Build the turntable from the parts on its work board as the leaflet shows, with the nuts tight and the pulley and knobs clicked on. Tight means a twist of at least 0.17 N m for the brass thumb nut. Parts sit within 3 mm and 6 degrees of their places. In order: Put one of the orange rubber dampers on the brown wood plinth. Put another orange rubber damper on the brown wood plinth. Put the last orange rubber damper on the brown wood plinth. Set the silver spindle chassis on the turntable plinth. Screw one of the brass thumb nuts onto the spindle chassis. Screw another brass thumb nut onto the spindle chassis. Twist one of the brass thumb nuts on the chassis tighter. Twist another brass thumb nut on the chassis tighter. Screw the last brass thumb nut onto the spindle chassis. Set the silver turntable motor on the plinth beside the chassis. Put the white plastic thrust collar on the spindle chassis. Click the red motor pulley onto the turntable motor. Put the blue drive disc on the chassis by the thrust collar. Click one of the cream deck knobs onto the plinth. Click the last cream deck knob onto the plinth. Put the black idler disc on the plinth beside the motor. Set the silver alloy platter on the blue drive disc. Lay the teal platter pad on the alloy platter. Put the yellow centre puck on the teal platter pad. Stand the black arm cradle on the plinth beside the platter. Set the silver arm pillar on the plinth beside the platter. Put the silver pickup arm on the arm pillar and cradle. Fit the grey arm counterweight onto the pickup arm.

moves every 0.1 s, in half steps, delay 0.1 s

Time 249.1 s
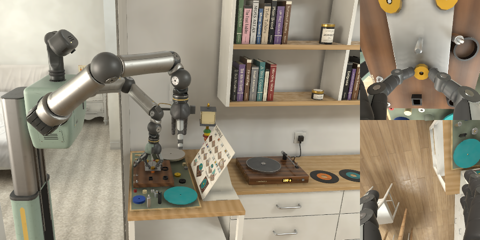C518 R504625570500600500496500600126t500425645i523574647m500574647r477574647e443550528 L467719698495600501599505488019t500521645i523404635m500485646r477403634e426612744

L498498497500592500500t500501500i500496497m500499500r500495496e514488492
L498498497500518500500t500501500
L498498497502438499500t500502500m500499500
L496498498500398500500
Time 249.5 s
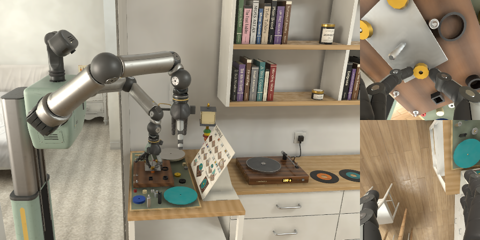C518 R504625570500600500496500600126t500425645i523574647m500574647r477574647e443550528 L467719698495600502589505454022t500523645i523403634m500483646r477399631e428610743

L497498500500390500500t500503500m500498499
L499498498500392500500t500501500e491510505
L499498498500392500500t500501500m500499500
L500498500500394500500m500499500
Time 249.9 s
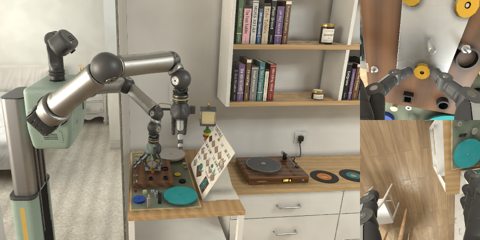C518 R504625570500600500496500600126t500425645i523574647m500574647r477574647e443550528 L467719697495600498595505532025t500525645i523402633m500481645r477399630e425613745

L497498500500392500500t500499500i500495496m500499501r500499499e489508506
L499496498502392499500t500495500m500501501
L499498498502408499500
L496500498500482500500t500499500m500501500
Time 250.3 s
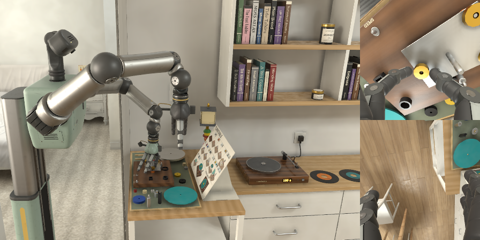C518 R504625570500600500496500600126t500425645i523574647m500574647r477574647e443550528 L468719697498600496543504590024t500523645i523398630m500481646r477398630e422614747

L496498498500562500500t500497499i500501501m500507498r500502501
L499498498500600500500t500493498i500505504m500512496r500506505e518488491
L502498499500608500500t500490496i500506505m500515494r500506505
L502498499500608500500i500506505m500513495r500506505
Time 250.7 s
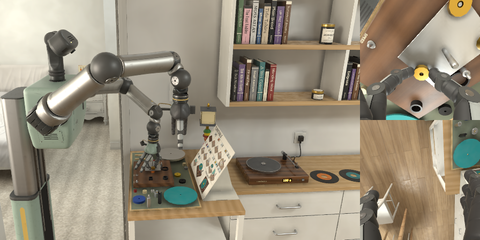C518 R504625570500600500496500600126t500425645i523574647m500574647r477574647e443550528 L467719698496600497577505564019t500521645i523400632m500484646r477401632e423614746

L500498497500608500500t500491497i500506505r500506505
L498496497500608500500i500506505r500507505e520490487
L498496497500608500500t500494499i500504503m500509497r500504503
L499498496500608500500t500498499i500499499m500503499r500499499
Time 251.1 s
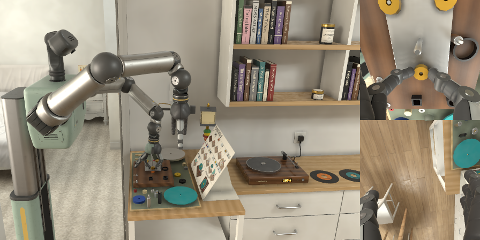C518 R504625570500600500496500600126t500425645i523574647m500574647r477574647e443550528 L467719698495600501599505489019t500521644i523407637m500484646r477409638e426612744

L498498494500594500500t500500499i500496497m500499500r500496497e515488490
L496498495500520500500i500496497r500496497
L498498497500440500500t500501500i500496497m500500499
L496498498500400500500t500501500m500500499
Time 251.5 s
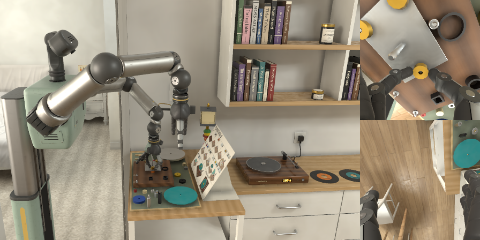C518 R504625570500600500496500600126t500425645i523574647m500574647r477574647e443550528 L467719698495600502589505454022t500522644i523405636m500482646r477406636e428610743

L497498500500392500500t500502500m500499500
L497498500500390500500i500499499e491510505
L498498501500392500500
L497498500502392499500
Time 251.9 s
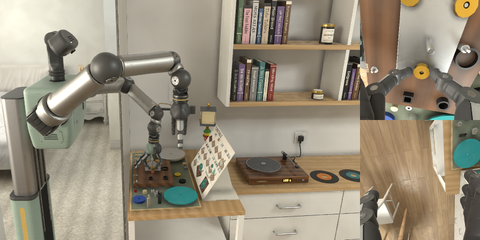C518 R504625570500600500496500600126t500425645i523574647m500574647r477574647e443550528 L467719698495600498594505532024t500524644i523404635m500481646r477405636e425613745

L497498500502392499500t500500501i500493494m500500501r500492493
L499498498500392500500t500497501e489506506
L499498498500400500500t500499500i500495496m500502499r500494495
L498498497500438500500t500495499i500501501m500509497r500501501
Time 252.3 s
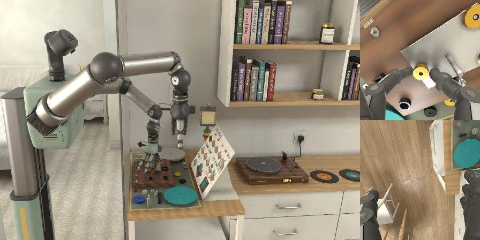C518 R504625570500600500496500600126t500425645i523574647m500574647r477574647e443550528 L467719698498600496542505591024t500523645i523399630m500481647r477399630e422615747

Lt500499500i500499499m500501500r500499499
hold
L499498498500500500500t500495499i500501500m500505499r500501501
Lt500491497i500504503m500512495r500505504
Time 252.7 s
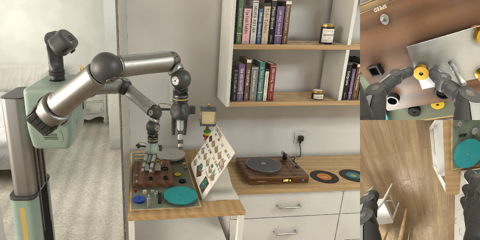C518 R504625570500600500496500600126t500425645i523574647m500574647r477574647e443549528 L467719698499600495525505597021t500522645i523399630m500483646r477398629e421615747

L497498500499508498500t500490496i500507505m500514494r500506505
L499498498499546498500t500491497i500506504m500513495r500506505
L498498497500586500500t500492498i500503503m500512496r500506505
L498498497500604500500i500501501r500507505e523490487
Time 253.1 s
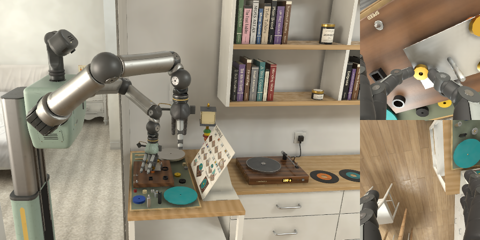C518 R504625570500600500496500600126t500425645i523574647m500574647r477574647e443549528 L467719698498600495546505588018t500520644i523410640m500484646r477404635e421615747

L500498497502606499500m500511496r500507504
L500498497502608499500t500492498i500501500m500509497r500507504
L499496496500608500500t500494498m500508497r500507504
L498498497500608500500m500507498r500507504e522490485
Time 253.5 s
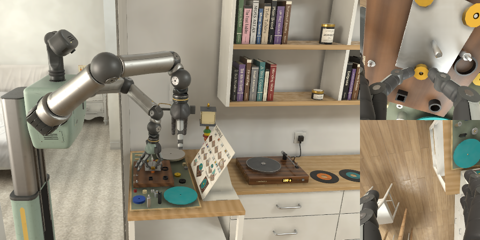C518 R504625570500600500496500600126t500425645i523574647m500574647r477574647e443550528 L467719698495600499596505528018t500521645i523412640m500485646r477413640e424613745

L499498498500608500500t500496499i500501501m500504499r500504502
L498496497500608500500t500499500i500500501m500502500r500499499
L498496497500592500500t500501500m500500499r500495497
L498498497502518499500
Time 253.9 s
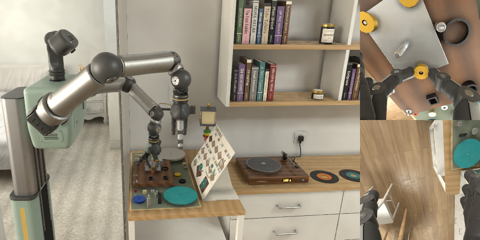C518 R504625570500600500496500600126t500425645i523574647m500574647r477574647e443549528 L467719698495600502587505451020t500521645i523411640m500484646r477416642e427611744

L498500497502438499500t500501500m500500499e502504499
L497500500500400500500t500501500i500499499m500499500
L500498500500390500500t500503500m500498500
L499498498500390500500m500498500
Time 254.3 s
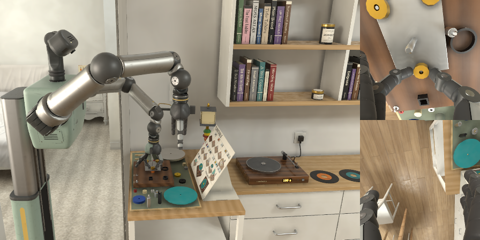C518 R504625570500600500496500600126t500425645i523574647m500574647r477574647e443550528 L467719698495600501600505492023t500523645i523414642m500482646r477413640e427611744

L497498500500392500500i500498499e489510506
L497498500500392500500t500501500i500489492m500497500r500494496
L499498498500392500500t500498500i500481486m500500501r500485489
L499498498500392500500m500499501e488506507
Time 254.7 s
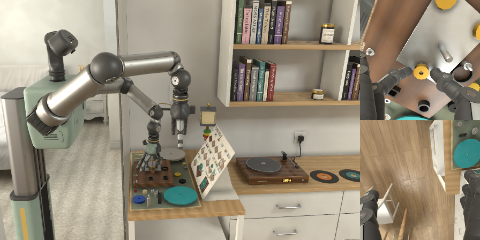C518 R504625570500600500496500600126t500425645i523574647m500574647r477574647e443550528 L467719697496600497574505567027t500525645i523412641m500480646r477410638e424614746

L497496500500406500500t500497499i500489491m500505499r500492494
L499498498500482500500t500499500i500495495m500501500r500496497
L498498497500564500500t500499500
L498498497500600500500t500496499i500498498m500505498r500501501
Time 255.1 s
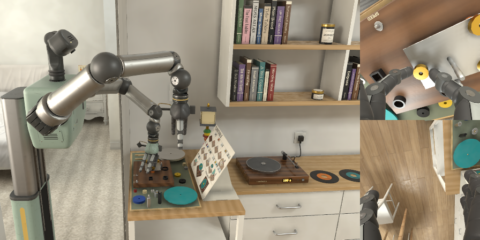C518 R504625570500600500496500600126t500425645i523574647m500574647r477574647e443550528 L467719698497600496546505588023t500523645i523401632m500482646r477398629e421615747

L498498497500608500500t500492498i500501500m500512496r500506505e520488489
L498500497500610500500t500489496i500503503m500515494r500506505
L498498497500608500500i500505504r500506505
L498498497500608500500t500489497i500504503r500506505
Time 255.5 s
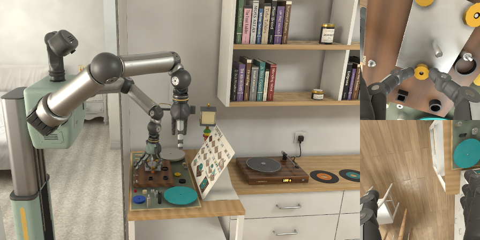C518 R504625570500600500496500600126t500425645i523574647m500574647r477574647e443550528 L467719698495600499596505528020t500522644i523405636m500484645r477402633e425613745

L498498497500608500500t500492498m500510497r500504503e518488488
L498498497500608500500t500498499i500499500m500503499r500500499
L498498497500594500500t500501500i500497498m500499500r500496497
L498498497500520500500
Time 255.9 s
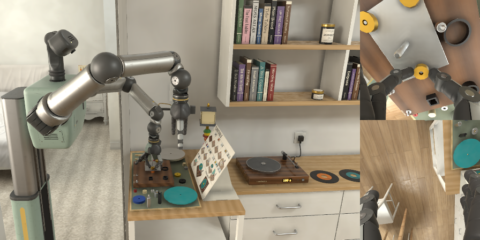C518 R504625570500600500496500600126t500425645i523574647m500574647r477574647e443550528 L467719698495600503587505451021t500522644i523407637m500483646r477406636e428611743

L496498498499438498500t500501500
L497498500499398498500t500501500m500500499e494510502
L497498500500390500500t500501500
L499498498500392500500t500501500r500500499
